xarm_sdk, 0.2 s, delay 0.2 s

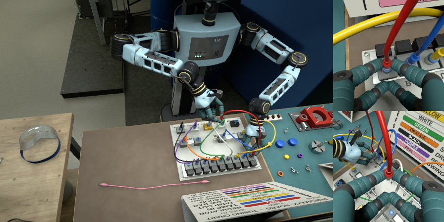R 547 -88 1133, 50 50 -70, 70 -71 0, 5, tips 19 -10 130, 19 11 130, -19 5 130, -19 -4 130. L 627 108 925, 63 -15 -76, -22 -98 1, 7, tips 19 9 129, 19 -14 131, -19 -6 130, -19 6 131. Base. Camera 932 -371 1786, -56 11 -82, 16 99 3
right.set_servo_cartesian([547.4, -88.2, 1132.7, 180.0, -45.2, 44.6])
right.set_gripper_position(38)
right.move_thumb(18.7, -10.4, 129.5)
right.move_index(18.6, 10.8, 130.3)
right.move_middle(-18.6, 5.5, 129.7)
right.move_ring(-18.6, -4.1, 129.8)
left.set_servo_cartesian([627.1, 108.2, 924.9, 179.0, -40.4, -11.8])
left.set_gripper_position(56)
left.move_thumb(18.8, 9.4, 129.4)
left.move_index(18.6, -14.2, 130.8)
left.move_middle(-18.6, -6.4, 130.3)
left.move_ring(-18.6, 5.6, 130.5)
base.move(0.0, 0.0, 0.0)

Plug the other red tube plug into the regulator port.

right.set_servo_cartesian([548.2, -88.1, 1132.2, 180.0, -45.2, 44.6])
right.set_gripper_position(0)
right.move_thumb(18.7, 11.0, 118.1)
right.move_index(18.6, -23.2, 107.5)
right.move_middle(-18.6, -25.8, 106.3)
right.move_ring(-18.6, 26.7, 106.9)
left.set_servo_cartesian([628.4, 108.6, 923.3, 179.0, -40.2, -11.7])
left.set_gripper_position(73)
left.move_thumb(18.8, 11.8, 129.1)
left.move_index(18.6, -14.4, 130.0)
left.move_middle(-18.6, -9.8, 129.8)
left.move_ring(-18.6, 8.8, 130.2)
base.move(0.1, -0.1, 0.0)
